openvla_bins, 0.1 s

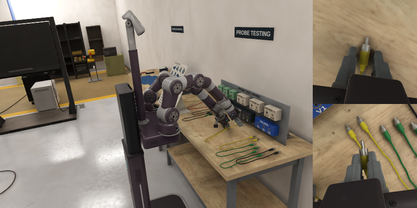R 563 134 1552, 62 75 21, -13 37 -92, 13. L 542 175 1781, 52 62 59, 59 24 -77, 29. Base. Camera 867, -10 -93 -35

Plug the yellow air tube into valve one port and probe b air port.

128 128 128 128 128 128 1 128 128 128 128 128 128 0 128 128 128
